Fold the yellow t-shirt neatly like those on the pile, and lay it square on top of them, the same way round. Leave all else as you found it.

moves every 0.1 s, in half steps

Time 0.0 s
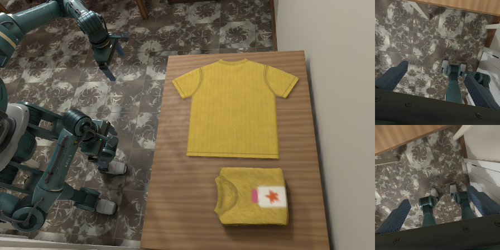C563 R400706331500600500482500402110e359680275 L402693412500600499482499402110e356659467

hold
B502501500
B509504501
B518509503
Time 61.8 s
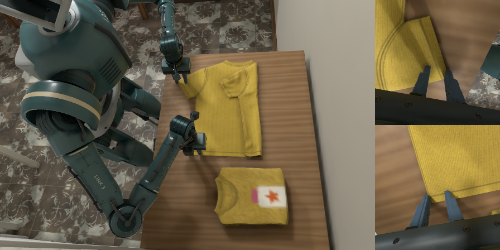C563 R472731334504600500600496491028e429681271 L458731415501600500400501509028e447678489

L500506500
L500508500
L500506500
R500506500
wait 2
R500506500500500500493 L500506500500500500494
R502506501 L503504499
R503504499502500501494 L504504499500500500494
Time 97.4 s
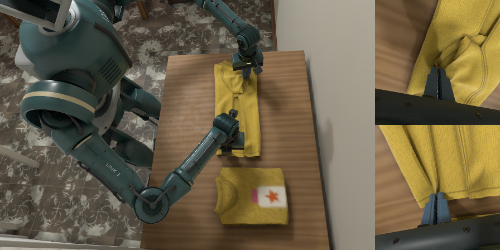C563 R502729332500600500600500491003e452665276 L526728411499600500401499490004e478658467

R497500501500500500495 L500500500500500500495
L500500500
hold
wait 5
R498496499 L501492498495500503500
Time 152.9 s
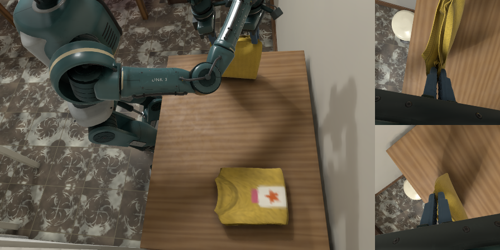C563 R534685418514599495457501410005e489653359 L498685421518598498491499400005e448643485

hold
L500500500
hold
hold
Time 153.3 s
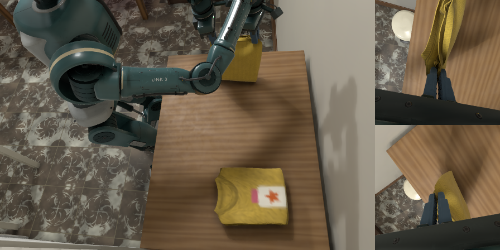C563 R534685418514599495457501410005e489653359 L498685421518598498491499400005e448643484

hold
hold
hold
R500494500e501494496 L500494500e500488500
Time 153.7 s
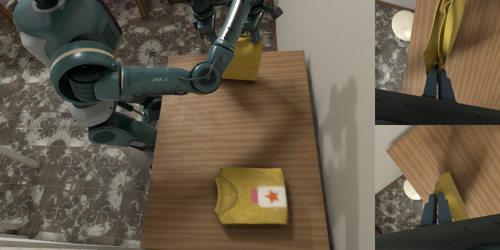C563 R534685418514599495457502410005e489653359 L498685421518598498491499400005e448643484

R500488500e501486496 L500488500e500482500
R500488500e499488497 L500488500
hold
R500500500 L499500502
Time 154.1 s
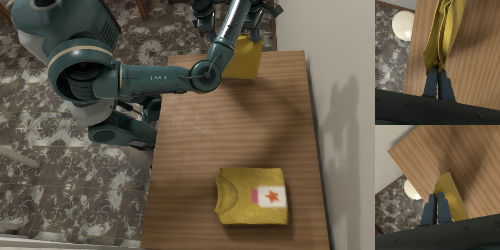C563 R534683418514599495457502410005e489651359 L498683421518598498491499400005e448640485

R500496500 L499498502
R500494500 L500494500
R500492500e501492498 L500492500e501492498
R500492500e501490498 L500492500e499490496
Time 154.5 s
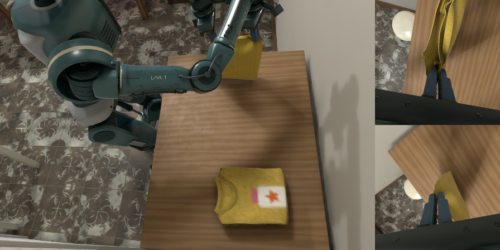C563 R534682418514599495457501410005e489650359 L498682421518598498491499400005e448640485

R500492500e499490497 L500490500e500490500
R500492500e498492499 L498492499e500490500
R500490500e500490500 L500490500
R500490500e500490500 L500490500
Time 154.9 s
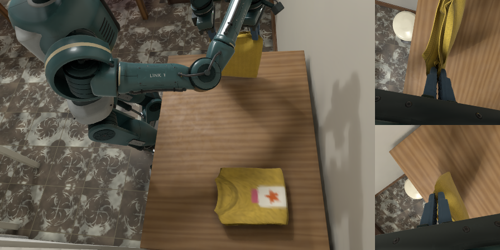C563 R534680418513599495457502410005e489648359 L498680421518598498491499400005e448637485

R500490500e500492500 L500490500
R500490500e500492500 L500490500
R500492500e501490498 L500492500
R500494500e501492498 L500494500
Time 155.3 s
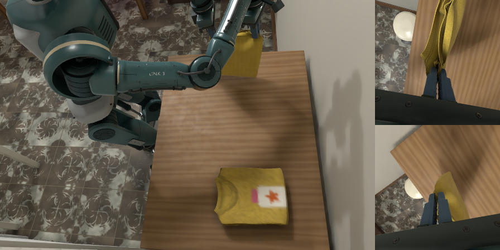C563 R534679418514599495457501410005e489646359 L498678421518598498491499400005e448635485

R500496500 L500496500
R500496500 L500496500
hold
hold
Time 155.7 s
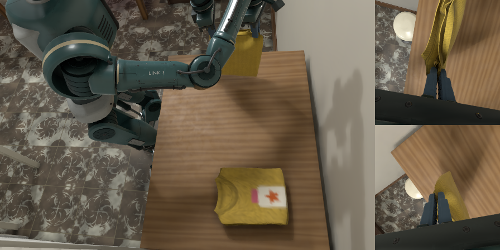C563 R534678418514599495457502410005e489646359 L498678421518598498491499400005e448635485

hold
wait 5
B500500497
B498499486
B496498470
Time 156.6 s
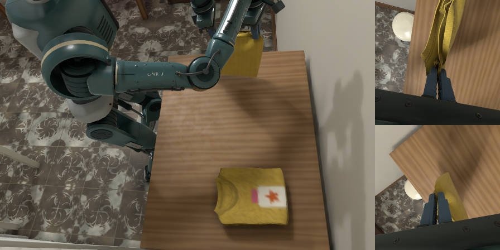C563 R534678414513599495455501411005e489646357 L498678418518598497489499401005e449635484

B495497453
B494497441
B492496433
R500500500 B491496429
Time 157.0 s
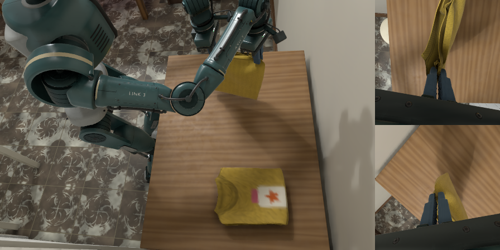C563 R532678385512599493440501420005e478646339 L497678396517598494472499404005e459635470

B492496429
B493497435
B494497446
B495498460
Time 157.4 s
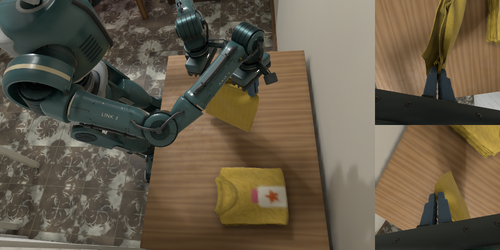C563 R524678357511599491427502432005e463646320 L492678373516598492456499410005e468635452

B497498476
hold
hold
hold
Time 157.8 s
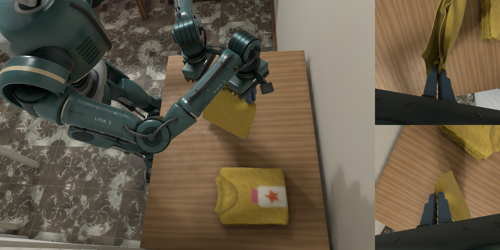C563 R523678353511599490425502434005e458646316 L491678370515598491453499412005e470635448

hold
hold
hold
hold
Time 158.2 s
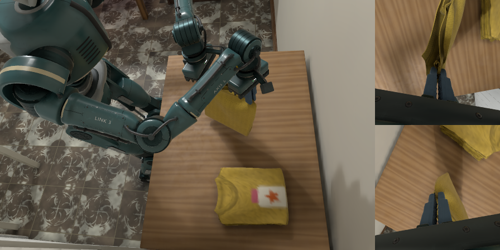C563 R523678353511599490425502434005e459646316 L491678370515598491453499412005e470635448

hold
hold
hold
hold
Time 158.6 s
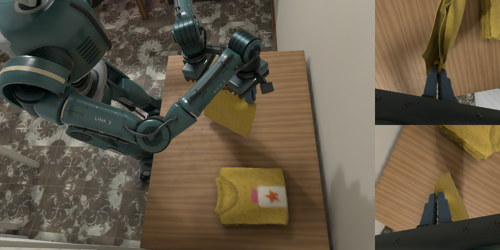C563 R523678353511599490425502434005e459646316 L491678370515598491453499412005e470635448

hold
hold
R500496500 L500496500
R500484500e500484500 L500484500e500484500
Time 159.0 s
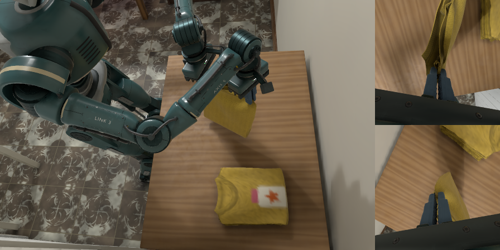C563 R523677353511599490425501434005e459646316 L491677370515598491453499412005e470635448

R500466500e500466500 L500466500e500466500
R499452502e500454500 L500452500e500454500
R500448500e502452501 L500448500e500452500
R500450500e502454501 L500450500e500454500
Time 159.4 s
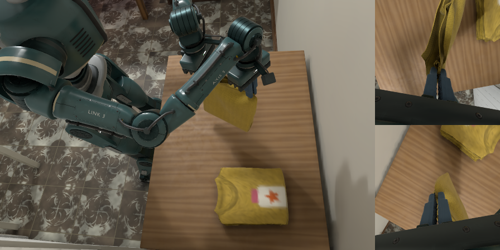C563 R523667353511599490425502434005e459637316 L491667370515598491453499412005e470626448

R500458500e500458500 L500456500e500458500
R500470500e498464499 L500470500e500464500
R500486500
L500498500
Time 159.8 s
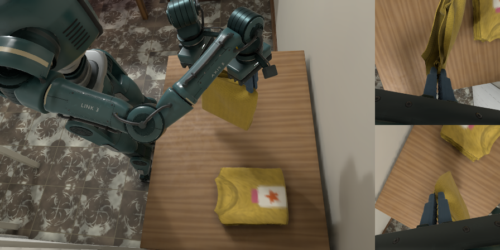C563 R522662353511599490425502434005e459630316 L491662370516598491453499412005e470619448

hold
hold
hold
hold
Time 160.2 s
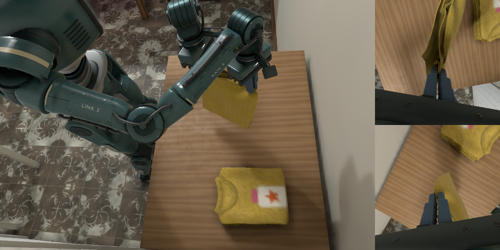C563 R522662353511599490425502434005e459630316 L491662370515598491453499412005e470620448

L500500500
hold
R500500500
B500500497
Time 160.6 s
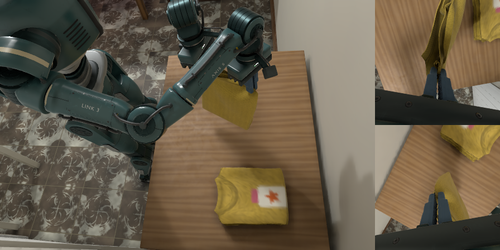C563 R522662353511599490425502434005e459630316 L491662370516598491453499412005e470620448

B501500484
B502500466
B503499453
B502499452
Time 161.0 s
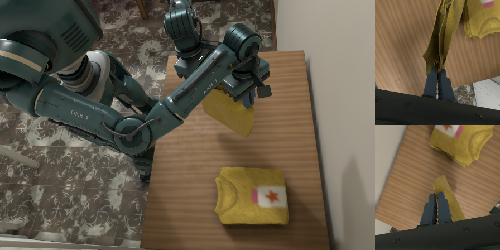C563 R518662338510599489419502442005e452630309 L488662358514598489444499417005e474620440

B502499464
B501500482
hold
B500500500
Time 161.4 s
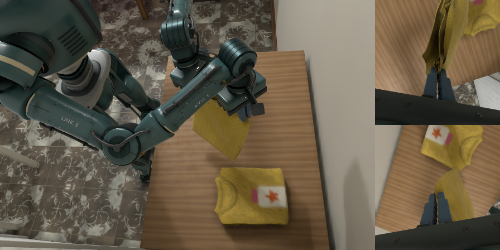C563 R516662331509599489416502446005e447630304 L487662353514598489441499420005e477620433

B500500498
B500500495
B500500493
B500500491
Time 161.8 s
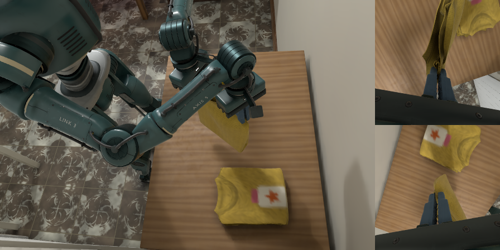C563 R515662329509599489415502447005e446630303 L486662351514598488439499421005e478620432

B501500490
B501500488
B501500487
B500500486
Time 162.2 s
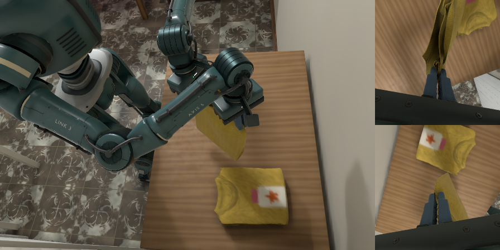C563 R513662324508599488413502450005e443630301 L485662347513598488437499423005e479620429

B500499486
B501499485
B501500484
B501500483
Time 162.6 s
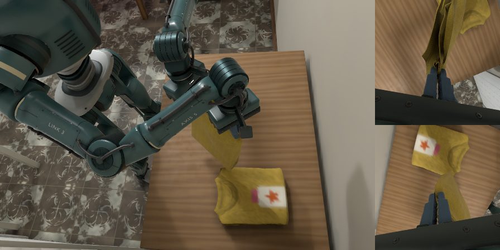C563 R509662318508599488411502454005e439630298 L483662342513598487433499426005e481620424

B501500482
B501500482
B501500481
B501500481
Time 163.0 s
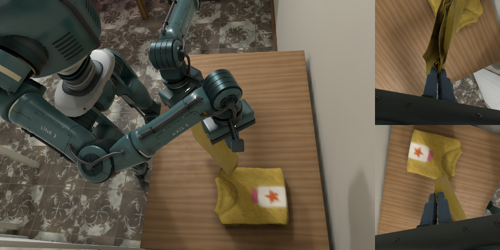C563 R505662311507599488409502459005e434630295 L480662337512598487429499429005e483620418

B501499482
B501499482
B501500482
B501500482
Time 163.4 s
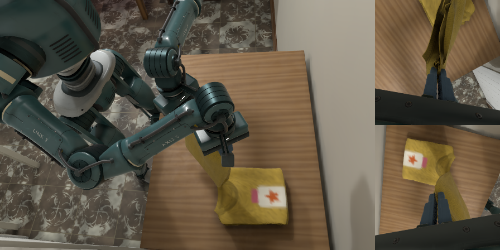C563 R501662304507599487407502464005e429630292 L477662331511598486426499433005e484620413

B501500483
B501500484
B501500484
B501500485
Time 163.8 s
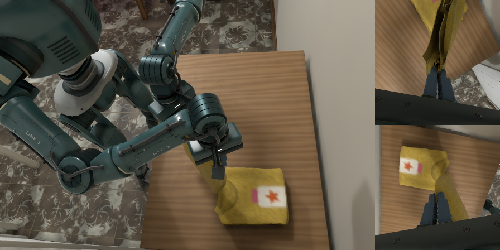C563 R497662299506599487405502468005e424630289 L474662326511598486423499437005e485620407

B500500487
B500500488
B500499489
B501499490
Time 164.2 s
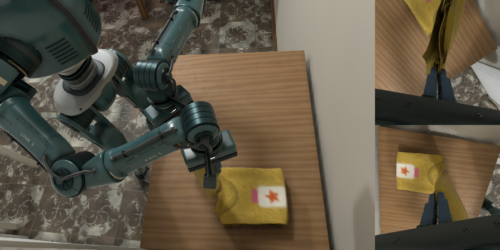C563 R494662294506599487404502471005e421630288 L472662323510598485420499439005e486620403

B501500492
B501500493
B500500495
B500500496
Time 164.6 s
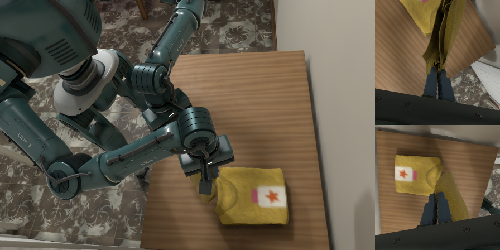C563 R492662292505599487404502473005e419630287 L471662321510598485419499441005e486620401

hold
hold
hold
hold
hold
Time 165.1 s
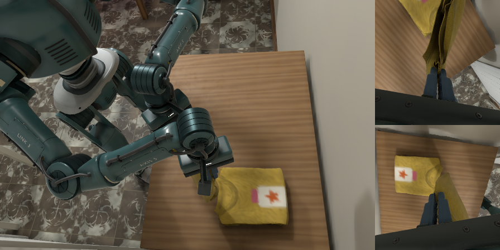C563 R492662292505599487404502473005e418630287 L471662321510598485419499441005e486620401

hold
hold
hold
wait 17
R503500499501502498500 L503500499501502498500
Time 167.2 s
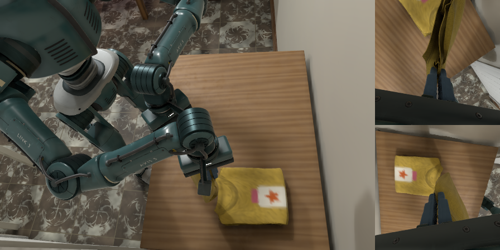C563 R492662292505599487404502473005e418630287 L471662321510598485419499441005e486620401

R504500495501504496500 L507500498503504497500
R504500493504506495500 L509498497504506495500
R507498492504506493500 L511498497504508493500
R509498492504508493500 L514498496504508493500
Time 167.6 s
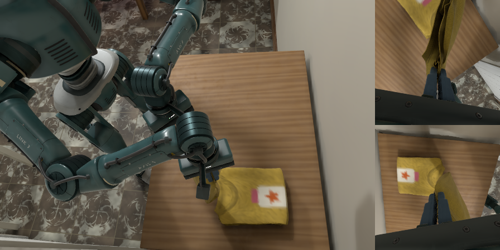C563 R493662291508599489403505477005e417631286 L473662321513598487417503444005e485618400

R509498492504508493500 L516500497504508493500
R509500490504508493500 L518500495505508491500
R512500489505510491500 L521500494506510489500
R514498488506510489500 L523498493506512489500
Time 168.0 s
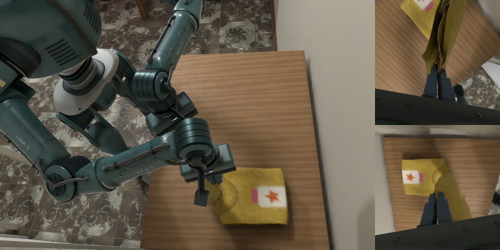C563 R495662289513599491402511483005e417631286 L476662319518598489414510450005e485617398

R514498488506510489500 L527498494506512489500
R517500486506510489500 L529500494506512489500
R517500485506512489500 L532500493506512489500
R520500483506514487500 L537500491506514487500
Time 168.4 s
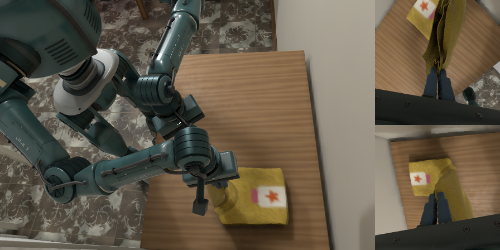C563 R498662286520598494402519491005e416632285 L482662318525597492411519458005e484615396

R524500484505516485500 L541498490505514485500
R527500481505518483500 L546500487505516483500
R529498480505518483500 L550500486505518483500
R530498478506518481500 L553500485506520481500
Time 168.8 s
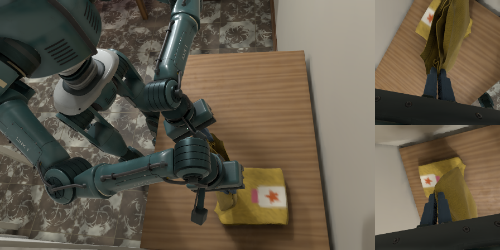C563 R504662282530595495405530504005e416633285 L492662315534594492410530469005e483613394

R534500479504518480500 L557498484506520481500
R534502479504520480500 L557498486506518481500
R533500481505520483500 L555500486504518480500e497488495
R533500483503516482500e501502503 L553500485503518482500
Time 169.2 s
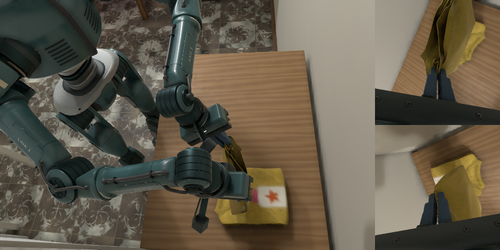C563 R510662278542591493411542518005e416635286 L504662312546588490412544483005e482611393

R535500484502514480500 L552500487503516482500
R535500484502514480500 L552500487502514482500
R532504485502514482500 L550506488500512481500
R534502485502512482500 L548502488500512481500
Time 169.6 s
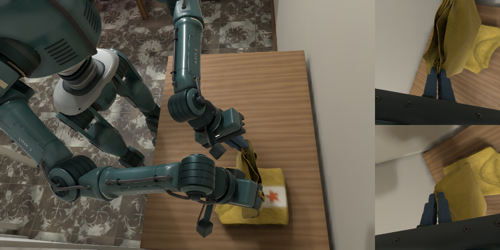C563 R517662274553585490420553527005e416635287 L514662310555582486417555493005e481611392

R532504485502512482500 L547502490502512482500
R531504489502512482500 L543504488502512482500
R530504491499510483500 L543504488501510484500
R532504493499508483500 L541504490501510484500
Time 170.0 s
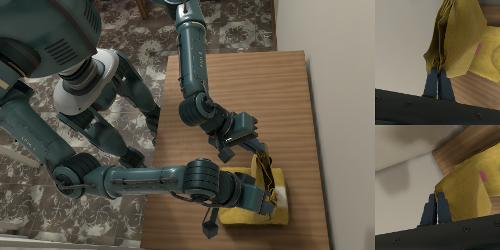C563 R524663272562577486429562534005e417637289 L524663307564575482424565500005e480613391

R530502493500508485500 L538504493500508485500
R528504492500508485500 L535506494498506485500
R529502494500506487500 L535504494498504487500
R526506496500504487500 L533502496500504487500
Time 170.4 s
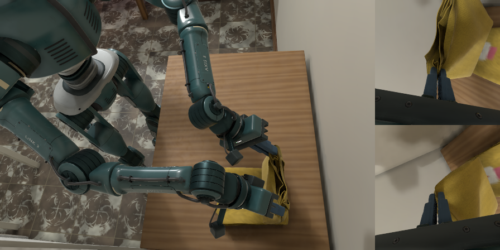C563 R530664270568571483438569537005e420638292 L532664306570568479431572503005e479615390

R524504497499504489500 L531502495499504489500
R522504496499504489500 L528504496499504489500
R524502497499504489500 L526504496499504489500
R520502498499504491500 L522502496501504490500
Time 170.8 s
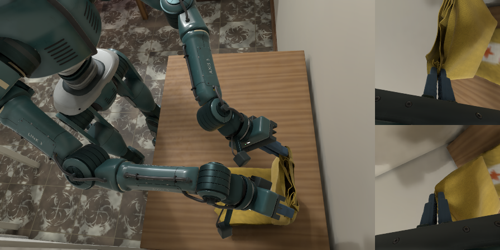C563 R535665269573566481444573538005e422638295 L538665305575562477437577504005e478617389

R519502500499504491500 L520504498500504492500
R516502497498502493500 L519504500500502494500
R515504498500502494500 L517504499500502494500
R509502499
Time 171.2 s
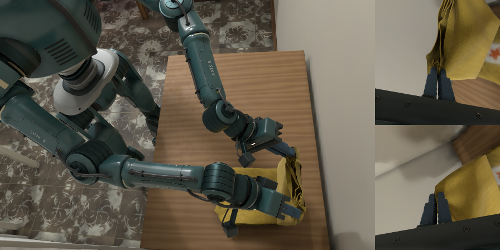C563 R539665269576562479448576539005e424637297 L542666304577559475441580506005e477618388

hold
hold
hold
hold
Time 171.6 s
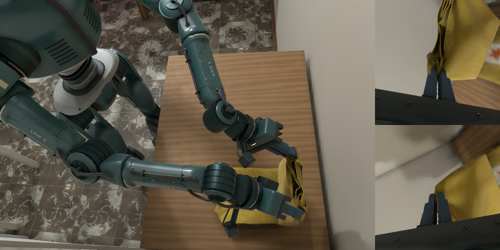C563 R539665269576561479449577539005e424637297 L542666304578558475441581506005e477618388

hold
hold
hold
hold
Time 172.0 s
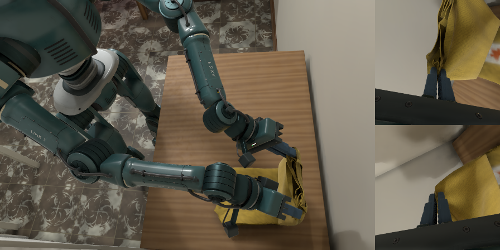C563 R539666269576561479449577539005e424637297 L542666304578558475441581506005e477618388

hold
hold
hold
hold
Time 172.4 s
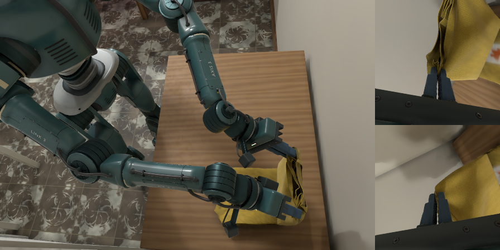C563 R539666269576561479449577539005e424637297 L542666304578558475441581506005e477618388

hold
hold
hold
hold
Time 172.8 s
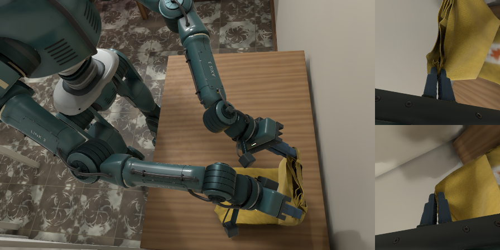C563 R539666269576561479449577539005e424637297 L542666304578558475441581506005e477618388

hold
hold
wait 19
R504500499499500496500 L503500499499500497500
R507502498500498494500 L506502500497498495500
